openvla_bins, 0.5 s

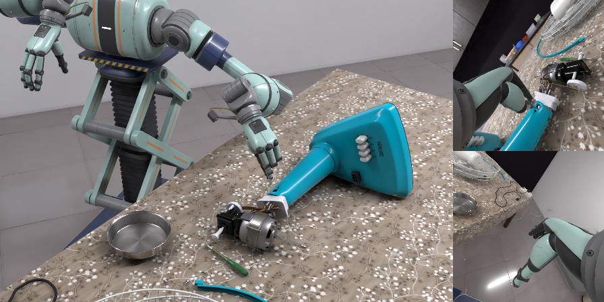R -460 -192 1421, -1 85 53, -41 48 -77, 96, tips 15 -12 123, 21 106 124, 4 106 125, -13 107 122. L 104 54 1344, 31 88 37, -30 -28 91, 0, tips 15 -39 124, 16 -55 126, 6 -45 63, -10 -42 56. Camera 877, 1 -85 -53

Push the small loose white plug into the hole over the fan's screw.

128 128 128 128 128 128 255 128 128 128 128 128 128 128 128 128 128 128 128 135 146 135 128 128 128 0 128 128 128 128 128 128 128 128 128 128 128 128
